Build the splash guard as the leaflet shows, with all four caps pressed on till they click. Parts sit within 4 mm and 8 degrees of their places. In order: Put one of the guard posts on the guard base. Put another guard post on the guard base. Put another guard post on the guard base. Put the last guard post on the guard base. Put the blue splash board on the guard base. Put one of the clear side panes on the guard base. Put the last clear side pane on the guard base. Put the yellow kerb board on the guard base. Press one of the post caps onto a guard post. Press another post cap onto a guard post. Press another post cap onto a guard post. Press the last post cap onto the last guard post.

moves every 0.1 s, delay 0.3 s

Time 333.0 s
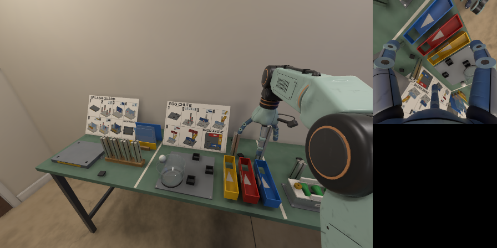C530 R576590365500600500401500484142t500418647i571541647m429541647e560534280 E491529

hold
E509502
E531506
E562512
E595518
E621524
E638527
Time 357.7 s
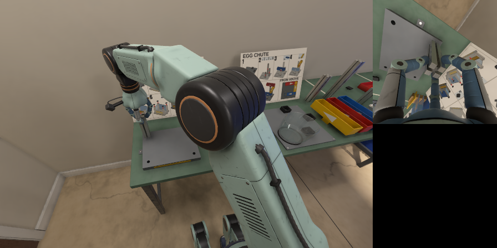C548 R455609350499600503480497598028t500479645i519512646m480512646e514538285 E488548

R500502500t500515493i461486473m540485471
R501505499t500519491i458484468m543483466
R501506499t500519490i457483466m544482464
R500505500i458484467m543483466
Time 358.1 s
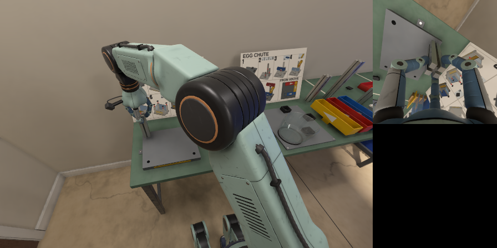C548 R455609350499600503480497598028t500479645i519512646m480512646e514538285 E488548

R500505500i459485470m541485469
R500507500i460485471
R500509500t500518491
R500511501
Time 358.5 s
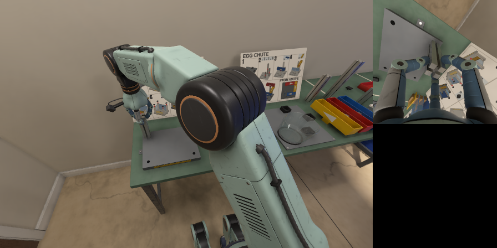C548 R455610350499600503480497598027t500480644i519512646m480512646e514538285 E488548

R500512501
R500513501t500525485i464478472m536478472
R499514501
hold
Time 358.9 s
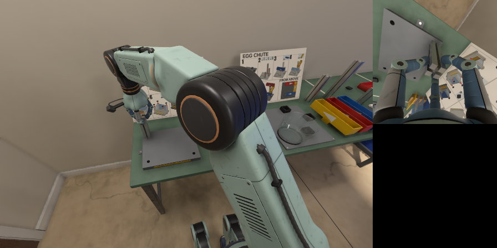C548 R455611350498600503480496598027t500481644i519512645m481512645e514537285 E488548

Rt500516491i465485475m535486475
hold
hold
R500504503
R500499503
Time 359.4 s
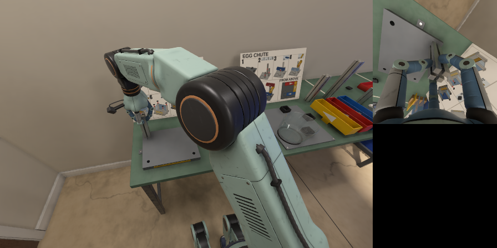C548 R455612350499600503480497598018t500487640i519505644m481505644e514538286 E488548

R500495503
R500492502
R500491502
Rt500518489i464486473m536486473
hold
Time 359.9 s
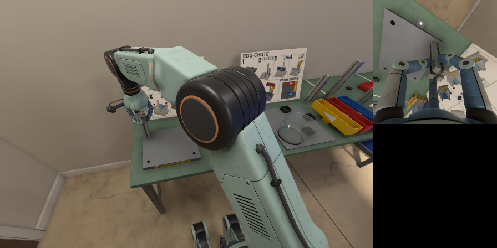C548 R455611349499600502480498598019t500486641i519505645m481505645e515538285 E488548

hold
R500494500
R500496499
R500496499
R501498498
R501499497
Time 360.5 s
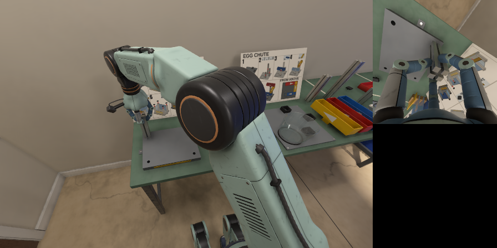C548 R455611349499600502480498598019t500487641i519505645m481505645e515537285 E488548

R500500497
R500500498
hold
hold
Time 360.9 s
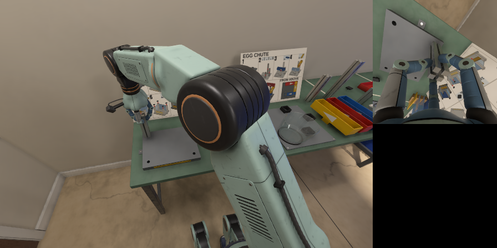C548 R455610348499600503480497598019t500487641i519505645m481505645e515536284 E488548

R500501499500501500500
R501503499
R501504499
R500504500
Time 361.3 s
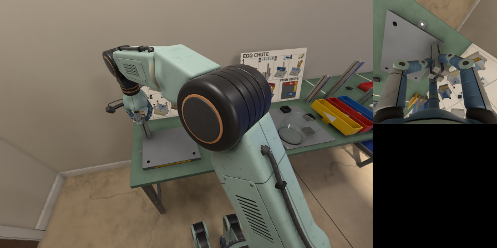C548 R455610348499600503481497598019t500487641i519505645m481505645e515536284 E488548

hold
hold
R500502500t500509496i480491489m520491489
Rt500499500i499500500m501500500
Rt500498500i502501500m498501500
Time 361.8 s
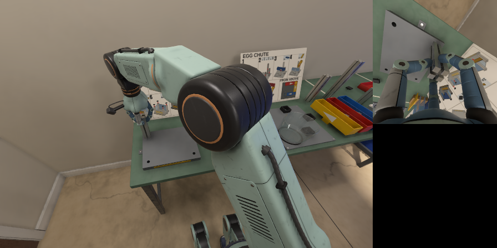C548 R455612348499600503481497598019t500487641i519505645m481505645e515536284 E488548

Rt500496500i503502500m497502500
Rt500487502i509508500m491507500
Rt500481504i512511501m489511501
Rt500486504i509510501m491510501
Rt500492503i503506501m496506501
